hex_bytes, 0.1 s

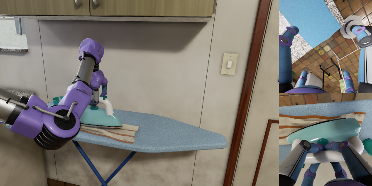R -219 331 889, -6 97 23, -43 -24 87, 2, tips 0 -12 174, 9 -2 172, 1 9 174, -10 0 173. L -1113 146 859, 0 100 0, 99 0 -12, 195, tips 0 110 179, 110 0 179, 0 -110 179, -110 0 179. Camera 1345, 1 30 96, 100 -3 0

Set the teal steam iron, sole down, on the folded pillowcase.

8067F1845800800800FFF800800800800800800800800800800800800801801800800800800000800800800800800800800800800800800800
